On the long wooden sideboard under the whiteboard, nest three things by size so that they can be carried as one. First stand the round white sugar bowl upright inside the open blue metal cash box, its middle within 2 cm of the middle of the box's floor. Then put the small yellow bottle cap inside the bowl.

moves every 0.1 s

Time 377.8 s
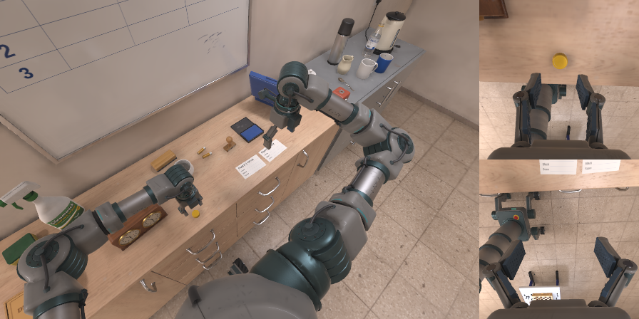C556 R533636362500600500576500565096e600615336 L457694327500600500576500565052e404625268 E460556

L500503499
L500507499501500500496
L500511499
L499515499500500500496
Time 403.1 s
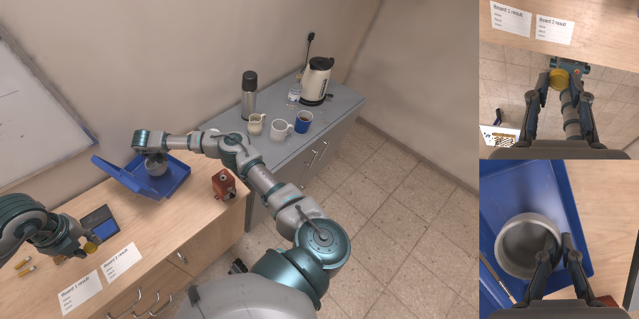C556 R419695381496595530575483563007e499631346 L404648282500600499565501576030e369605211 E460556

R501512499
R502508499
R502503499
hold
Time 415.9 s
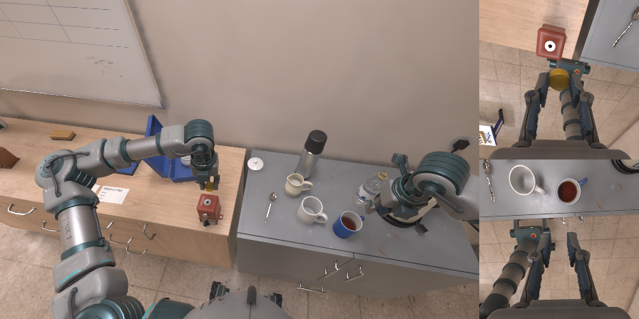C553 R593637312503599514598500482023e642611249 L477649338499600500600501500030e400606320 E510553

hold
hold
hold
hold
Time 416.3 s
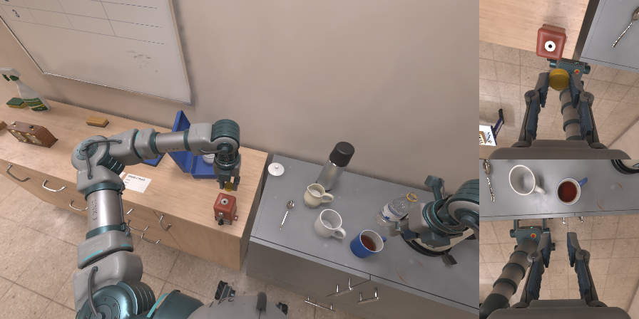C552 R604637298504599513595500468023e643611229 L492649341499600500599501485030e414606333 E518552

hold
hold
L497499504
L495499510501499500500
L494499514
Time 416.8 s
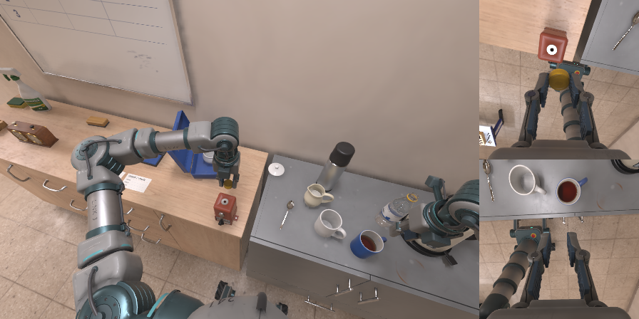C552 R604637298504599513595500468023e643611229 L491649344499600500599501486030e413606333 E518552

L494499517501499500500
L493499520502498500500
L492499522502498500500
L490499525502498500500
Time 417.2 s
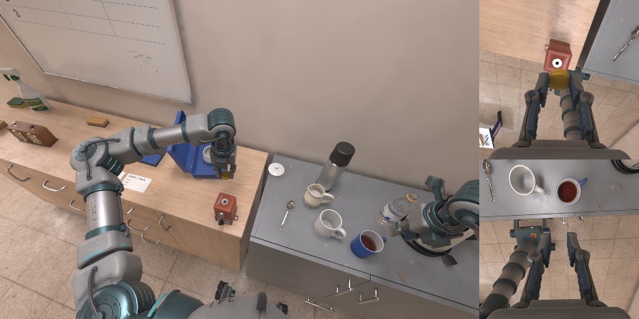C552 R604637298504599513595500468023e643611228 L489649353499600502599501489030e412607332 E518552

L489500528502498500500
L489501530502497500500
L488501532503497500500
L487502534503497500500
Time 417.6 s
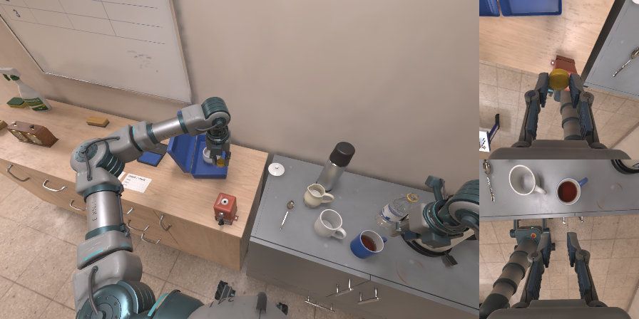C552 R604637298505599513595500468023e643611228 L484650368499600504600501493030e412608332 E518552

L487503535503497499500
L487504536503497499500
L486506537503497500500
L485509536503497500500
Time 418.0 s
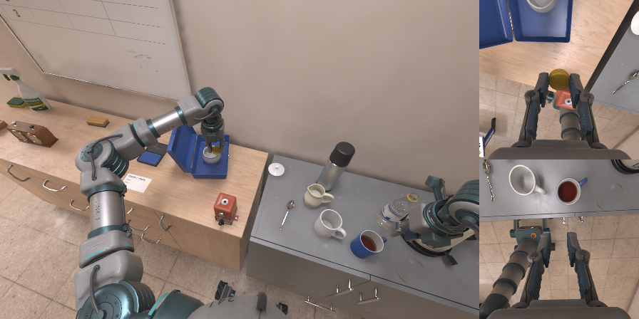C552 R604637298505599513595500468023e643611228 L479653382499600506600501497030e414610333 E518552

L485511537504497500500
L486514536504497500500e511504505
L488516534503497500500e513503505
L489519531503497500500
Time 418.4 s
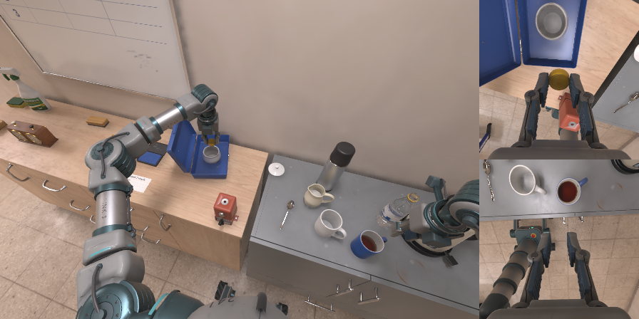C552 R604636297505599513595500468023e643611228 L472660400499600510600501502030e418611335 E518552

L490522528504497500500
L491524524504497500500
L492526520503498500500
L494526517503498500500
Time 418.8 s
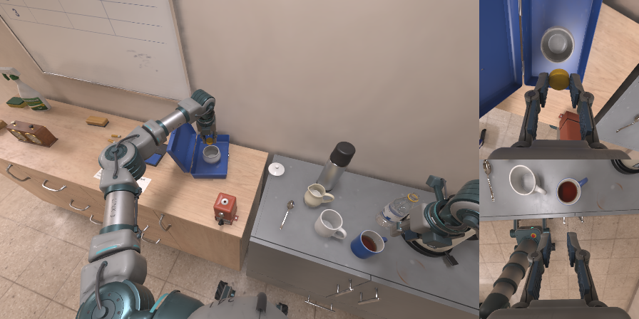C552 R604636297505599513595500468023e643611228 L469670409498599513600501506030e423616337 E518552

L496526514503497499500
L497524510
L497522508502498500500
L498519505502498500500
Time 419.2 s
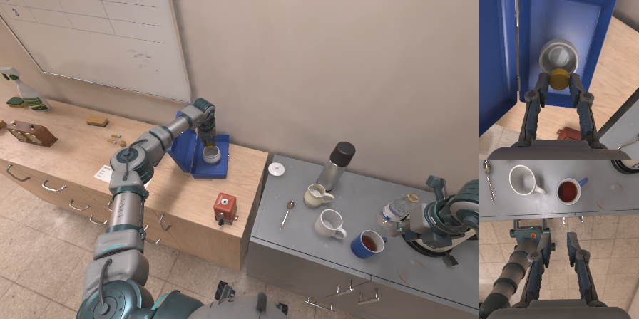C552 R604636297505599513595500468023e643611228 L467683415498599516600501510030e427621337 E518552

L499517503502499500500
L499514502502499500500
L499511501
L499506500
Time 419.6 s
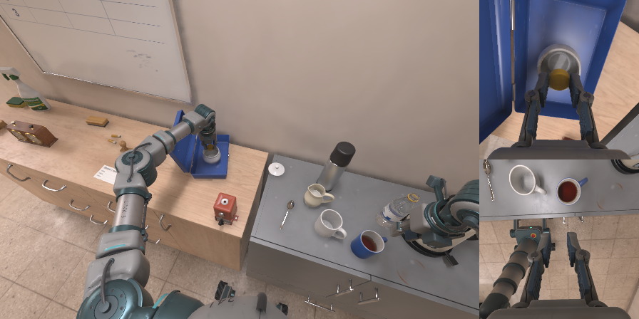C552 R604636297505599513595500468023e643611228 L467689416498598517599500511030e428625337 E518552

hold
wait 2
L500500499
L500503500
L500505500
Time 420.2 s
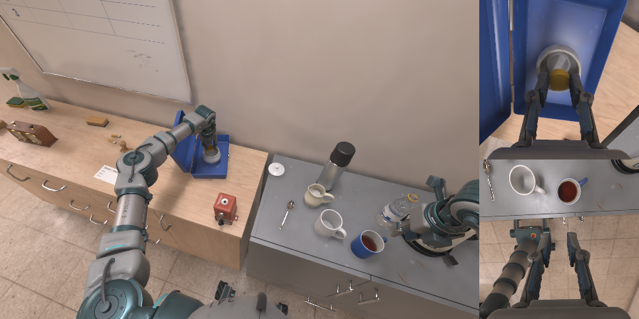C552 R604636297505599513595500468023e643611228 L467690417498598517599500511030e429625338 E518552

L499504499
L499504499
L499504500
L499504500
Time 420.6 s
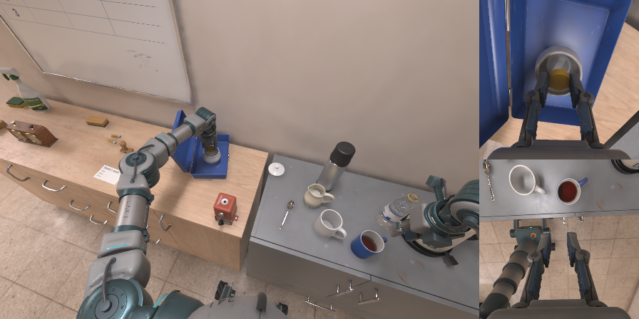C552 R604636297505599513595500468023e643611228 L467693417498598517599500511030e430627338 E518552

L499504499
L499504499
L500503500
L500503500
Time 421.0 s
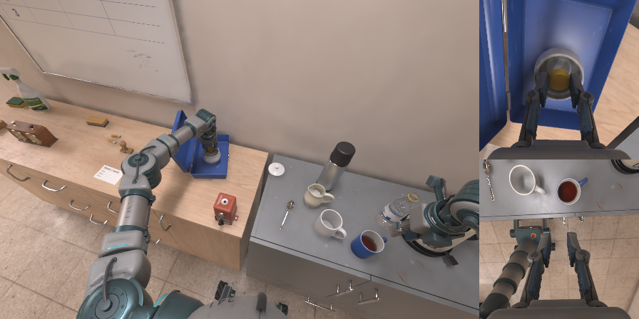C552 R604636297505599513595500468023e643611228 L467695418498598517599500511030e431628338 E518552

L499504499
L499504499
L499504500
L499504500
